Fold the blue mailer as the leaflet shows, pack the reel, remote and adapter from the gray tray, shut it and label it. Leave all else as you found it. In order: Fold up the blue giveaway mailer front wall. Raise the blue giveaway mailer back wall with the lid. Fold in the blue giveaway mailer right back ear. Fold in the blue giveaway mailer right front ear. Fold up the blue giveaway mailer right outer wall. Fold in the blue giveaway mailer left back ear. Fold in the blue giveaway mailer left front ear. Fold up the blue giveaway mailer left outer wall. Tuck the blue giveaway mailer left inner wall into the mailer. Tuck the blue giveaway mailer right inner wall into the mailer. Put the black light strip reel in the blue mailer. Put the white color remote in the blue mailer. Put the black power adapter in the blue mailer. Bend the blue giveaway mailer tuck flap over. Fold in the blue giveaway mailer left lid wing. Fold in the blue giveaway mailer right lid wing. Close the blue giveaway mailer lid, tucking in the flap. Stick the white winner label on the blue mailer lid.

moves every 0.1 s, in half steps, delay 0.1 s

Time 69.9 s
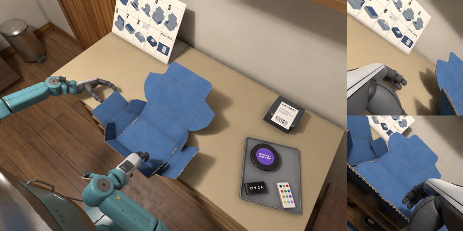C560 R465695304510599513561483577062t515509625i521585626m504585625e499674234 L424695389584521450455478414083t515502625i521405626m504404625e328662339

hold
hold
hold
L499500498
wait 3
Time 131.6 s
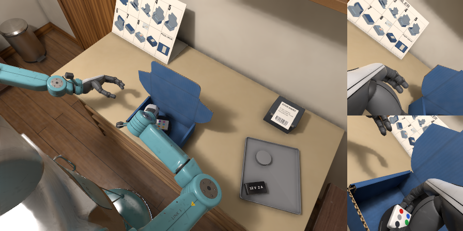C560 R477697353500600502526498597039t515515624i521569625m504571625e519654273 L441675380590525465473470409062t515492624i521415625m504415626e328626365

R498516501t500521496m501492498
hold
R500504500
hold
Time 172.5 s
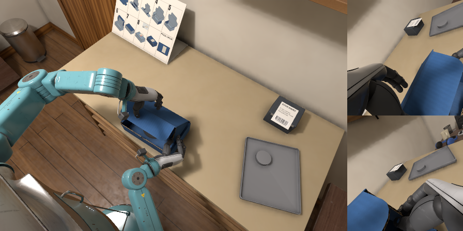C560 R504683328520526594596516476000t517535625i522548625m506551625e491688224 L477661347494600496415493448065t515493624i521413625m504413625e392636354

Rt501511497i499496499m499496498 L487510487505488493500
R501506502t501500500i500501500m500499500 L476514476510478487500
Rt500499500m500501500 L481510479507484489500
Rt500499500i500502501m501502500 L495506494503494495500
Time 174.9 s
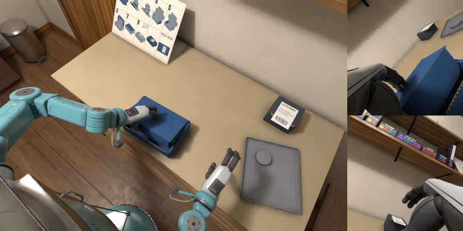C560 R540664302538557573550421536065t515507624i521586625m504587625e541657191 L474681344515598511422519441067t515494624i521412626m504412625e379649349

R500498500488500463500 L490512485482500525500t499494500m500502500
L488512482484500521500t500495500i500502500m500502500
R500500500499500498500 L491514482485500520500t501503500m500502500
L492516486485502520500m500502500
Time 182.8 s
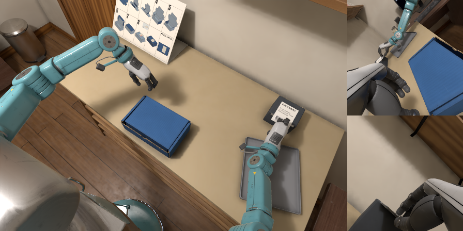C560 R609687347553553566533415542002t515536625i521553626m504553626e549657243 L471667380505600507409502542037t515479624i521427625m504427625e387634356

Rt500509497i499494497m500496498
Rt501515494i499489495m500494497
Rt502521492i499487494m500493497
Rt502519493
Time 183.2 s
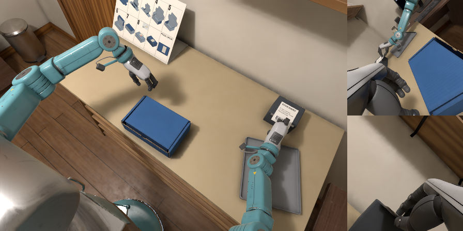C560 R609687347553553566533415542000t515538624i521551625m504552625e549657243 L471667380505600507409502542037t515479624i521427625m504427625e387634356

hold
hold
Rm501493496
Ri497487494
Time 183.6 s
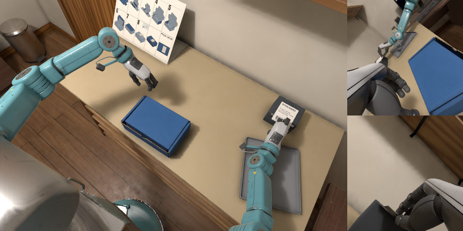C560 R609686347553553566533415541000t516539624i522551625m504552625e549657243 L471667380505600507409502542037t515479624i521427625m504427625e387634356

hold
hold
R498504497
R496504493
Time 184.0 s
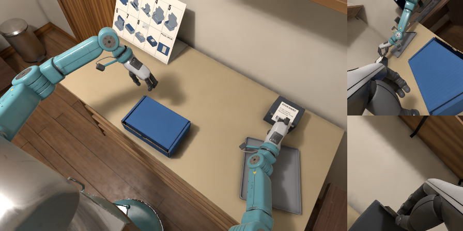C560 R609686347553553567533415541000t515540624i519551625m504552625e549657243 L471667380505600507409502542037t515479624i521427625m504427625e387634356

R493504488
R489502485
R482498476 L510498485500504500500
R475496468 L530500463500510500500
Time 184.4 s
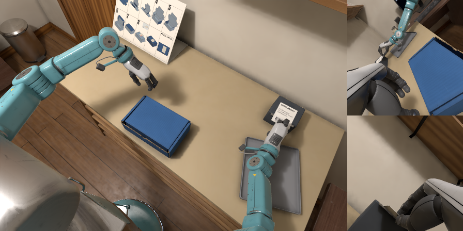C560 R607686344553553566533415542000t515540624i519551625m504552624e550657239 L471667379505600507410502543037t515479624i521427625m504427625e388634356

R470492459 L548502446500514500500
R466488455 L555500442500516500500
R464484456502500499500e513486442 L555498442500516500500
R465482458505500497500e510484448 L554498445500516500500
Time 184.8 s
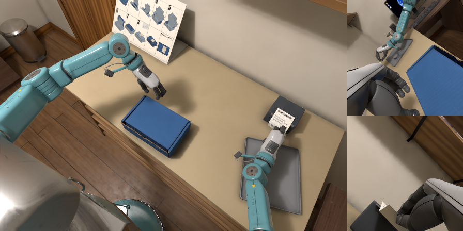C560 R600684335553553566533415541000t515541623i519551625m504551624e553656226 L482667367506600506415502553037t515479624i521427625m504427625e396635355

R465484458507500496500e506488453 L543498458500512500500
R465484458508500493500 L521498479
R451484466508500493500
R425480480508498493500
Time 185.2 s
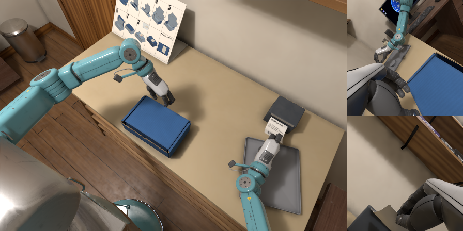C560 R591680327555547569530412537000t515541623i519551625m504551624e553654216 L488667361506600506418502557037t515479624i521427625m504427625e401634354

R405478489506498494500
R393478493505498497500
R390480495505498497500e489516497
R391482497507498496500
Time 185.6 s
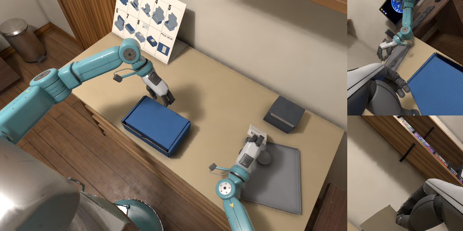C560 R570675325555543571526410534000t515541623i519551625m504551624e551656213 L487667362506600506418502557037t515479624i521427625m504427625e401635354

R393484501506498494500
R395488504504498495500
R394488507504498495500
R391490510507498496500e463546532
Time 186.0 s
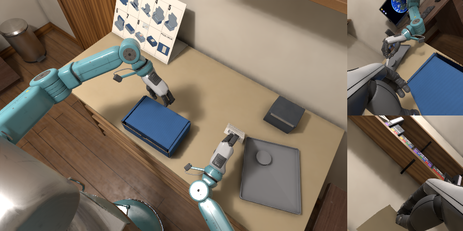C560 R547672325556538573523408531000t515540623i519551625m504551624e545665216 L487667362506600506418502557037t515479624i521427625m504427625e401635354

R392492512507498496500e459548537
R393496514507496496500t502515494i501487494m500495498e453550538
R393502514504496495500e444548538
R394504516504498495500e438546541
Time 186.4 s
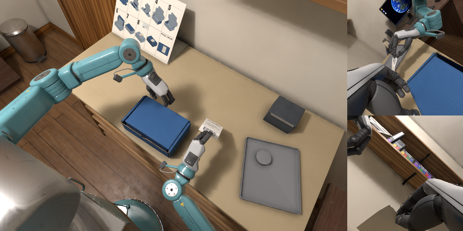C560 R524671328556533576520406527000t516540623i522550625m504551625e535675224 L487667362506600506418502557037t515479624i521427625m504427625e401635354

R396504519505498497500t500515494i498490496e435542543
R398504523507498496500e431538545 L500502500
R397502525506498494500e428530547
R396498526504498495500e426526548
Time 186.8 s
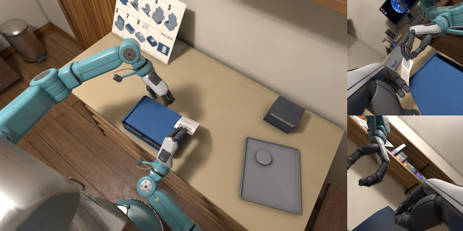C560 R502671332556528578516404523000t516540624i523550625m504551625e520683234 L487667362506600506418502557037t515479624i521427625m504427625e401635354

R395498529505498497500e425520551
R395502534505496497500
R419504527
R459502514
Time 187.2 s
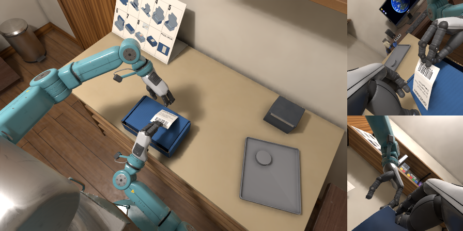C560 R481671338556524579514403520000t516540624i523550625m504551625e504687244 L487667362506600506418502557037t515479624i521427625m504427625e401635354

hold
hold
hold
hold
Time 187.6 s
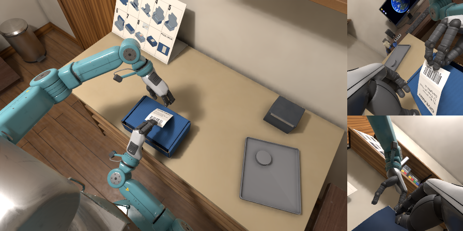C560 R480671339555525580514403520000t516540624i523550625m504551625e504687245 L487667362506600506418502557037t515479624i521427625m504427625e401635354

hold
L501500497
hold
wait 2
R497508499500510500500
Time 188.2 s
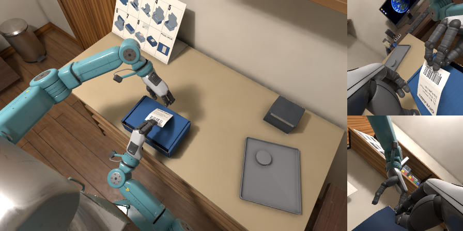C560 R480671339555525580514403520000t516540624i523550625m504551625e504687245 L488667361506600506418502557037t515479624i521427625m504427625e401635354

R494516497500518500500
R494520497497520502500
R495520498494518506500 L500502500
R497518499491512508500 L508516493
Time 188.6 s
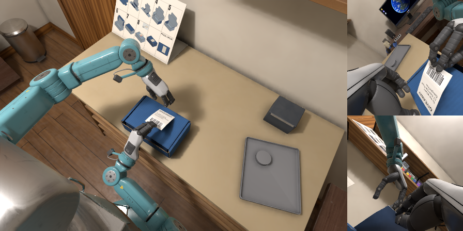C560 R479675338565527571518404520000t516540624i523550625m504551625e496687246 L487667361506600506418502557037t515479624i521427625m504427625e401635354

R497516499486506512500 L515532485
R499514498485502515500 L518540483
R499512498485500515500 L516542484
R500510500485498515500 L516542484
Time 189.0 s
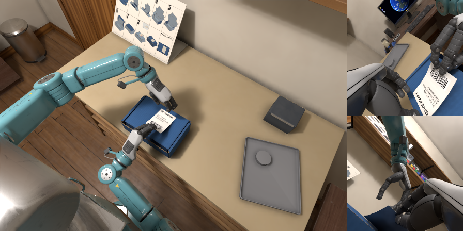C560 R479679337563542566529409530000t516540623i523550625m504551625e492688245 L491676358506600506418502557037t515479624i521427625m504427625e403639352

R501508502485498513500 L515540485
R500506500491500508500 L509532488
L503522494
L500518500
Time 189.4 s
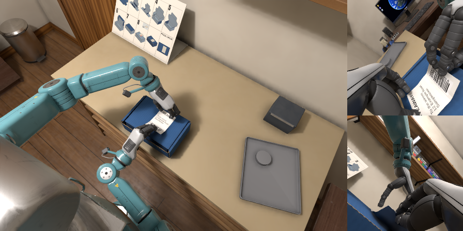C560 R479680337560548563533413535000t516540623i523550625m504551625e491688244 L493681356506600506418502557037t515479624i521427625m504427625e404642350

L498520501
L500520500
L500518500
Ri497489495m501494497 L500512500
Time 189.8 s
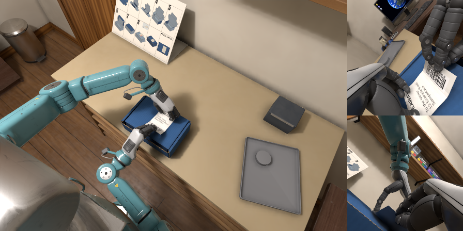C560 R479680337560548564533412535000t516540624i523550625m504551625e491688244 L493685356506600506418502557037t515479624i521427625m504427625e404644349

hold
R503500501
hold
hold
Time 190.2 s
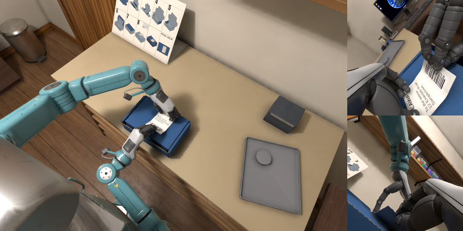C560 R479680337560548564533412535000t516540624i522550625m505551625e491688244 L493685356506600506418501557037t515479624i521427625m504427625e405644349

hold
Rt500508497i499495497m500496498
Rt501500500i500499500m500499500
Rt500499500i500501500m500501500
Rt500499500i500502500m500502500
Rt500498500i500503500m500503500
